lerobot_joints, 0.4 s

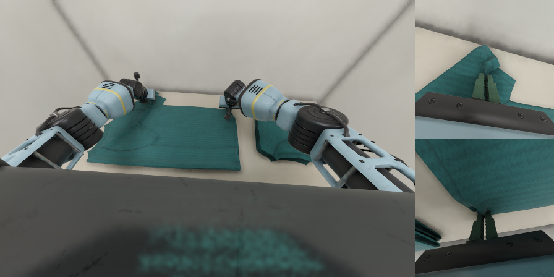R joints 89 3 -93 42 -120 55 -131, 686 -75 817, 43 0 -90, 0 100 0, 6. L joints 82 25 -69 32 65 -38 9, 741 367 817, 59 0 -81, 0 -100 0, 5. Torso joints 469. Base. Camera 139 4 1374, 53 4 -85, 7 -100 0
{"right_j1.pos": 89.3, "right_j2.pos": 3.3, "right_j3.pos": -93.5, "right_j4.pos": 41.6, "right_j5.pos": -119.6, "right_j6.pos": 54.6, "right_j7.pos": -130.8, "right_grip.pos": 6, "left_j1.pos": 81.5, "left_j2.pos": 25.0, "left_j3.pos": -69.3, "left_j4.pos": 32.1, "left_j5.pos": 64.5, "left_j6.pos": -38.4, "left_j7.pos": 8.8, "left_grip.pos": 5, "t1.pos": 469.4, "forward.pos": 0.0, "left.pos": 0.0, "turn_left.pos": 0.0}

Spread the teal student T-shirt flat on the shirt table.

{"right_j1.pos": 89.0, "right_j2.pos": 2.4, "right_j3.pos": -93.4, "right_j4.pos": 40.2, "right_j5.pos": -119.2, "right_j6.pos": 54.3, "right_j7.pos": -131.5, "right_grip.pos": 7, "left_j1.pos": 81.5, "left_j2.pos": 24.6, "left_j3.pos": -69.2, "left_j4.pos": 31.1, "left_j5.pos": 64.8, "left_j6.pos": -38.3, "left_j7.pos": 8.1, "left_grip.pos": 6, "t1.pos": 468.8, "forward.pos": -0.1, "left.pos": 0.0, "turn_left.pos": 0.0}
